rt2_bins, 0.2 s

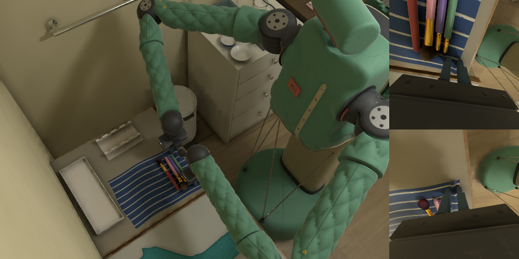R 552 -237 813, 0 0 -100, -100 -2 0, 15. L 548 -63 813, 0 0 -100, -100 -1 0, 15. Base. Camera 908 455 2224, -29 -44 -85, -84 55 0

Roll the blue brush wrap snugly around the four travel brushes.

0 128 128 128 128 129 128 226 128 128 128 128 128 128 225 128 128 128
